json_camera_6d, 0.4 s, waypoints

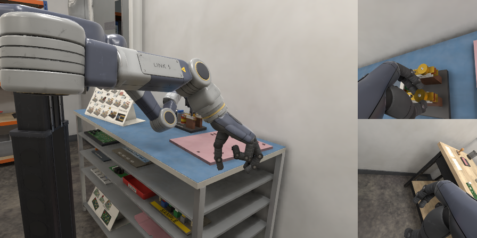R 134 112 600, -3 97 25, 100 4 -2, 49, tips 15 14 125, 24 79 126, 6 78 125, -10 40 66, -21 40 60. L 79 -33 1416, -4 96 26, -35 23 -91, 18, tips 16 -31 124, 24 -64 125, 5 -63 125, -9 -41 58, -21 -40 53. Base. Camera 428, 4 -97 -25
{"right": {"position": [0.134, 0.112, 0.600], "rotation": [0.031, -0.244, 0.969, 0.999, 0.039, -0.022], "gripper": 0.049, "thumb": [0.015, 0.014, 0.125], "index": [0.024, 0.079, 0.126], "middle": [0.006, 0.078, 0.125], "ring": [-0.010, 0.040, 0.066], "little": [-0.021, 0.040, 0.060]}, "left": {"position": [0.079, -0.033, 1.416], "rotation": [0.934, 0.127, -0.333, -0.355, 0.233, -0.905], "gripper": 0.018, "thumb": [0.016, -0.031, 0.124], "index": [0.024, -0.064, 0.125], "middle": [0.005, -0.063, 0.125], "ring": [-0.009, -0.041, 0.058], "little": [-0.021, -0.040, 0.053]}, "base": [0.000, 0.000, 0.000]}

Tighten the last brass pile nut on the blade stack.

{"right": {"position": [0.134, 0.112, 0.600], "rotation": [0.040, -0.240, 0.970, 0.999, 0.045, -0.031], "gripper": 0.049, "thumb": [0.015, 0.014, 0.124], "index": [0.024, 0.079, 0.126], "middle": [0.006, 0.078, 0.125], "ring": [-0.010, 0.040, 0.066], "little": [-0.022, 0.040, 0.059]}, "left": {"position": [0.079, -0.033, 1.416], "rotation": [0.888, 0.142, -0.436, -0.458, 0.224, -0.860], "gripper": 0.003, "thumb": [0.017, -0.049, 0.118], "index": [0.022, -0.055, 0.123], "middle": [0.006, -0.053, 0.121], "ring": [-0.010, -0.043, 0.055], "little": [-0.021, -0.041, 0.051]}, "base": [0.000, 0.000, 0.000]}
